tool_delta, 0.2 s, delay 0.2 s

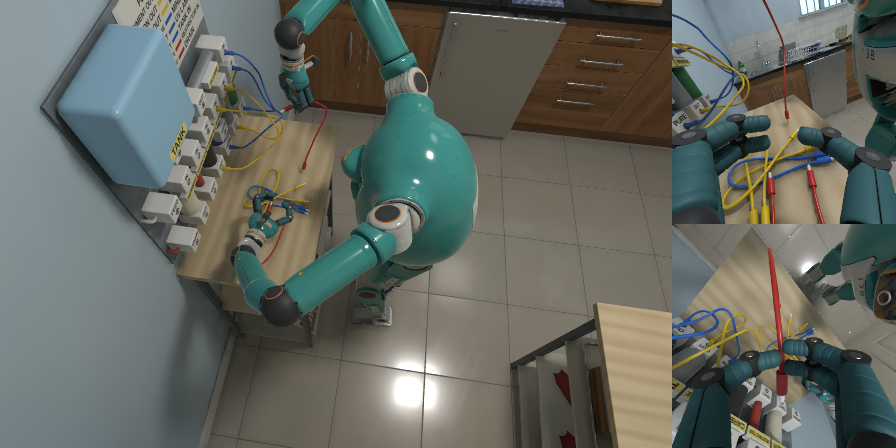R -112 911 895, 0 100 -1, 68 -1 -73, 0, tips 0 -11 131, 12 6 132, -12 6 131. L -176 1120 709, 36 12 93, 86 34 -38, 26, tips 0 22 130, 12 -21 130, -12 -21 130. Base. Camera 2109, 0 88 48, 100 0 0

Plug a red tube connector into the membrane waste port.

R483493474502499531500t500504498i500496497m500497499 L500500500500500500500t500500500i500500500m500499500
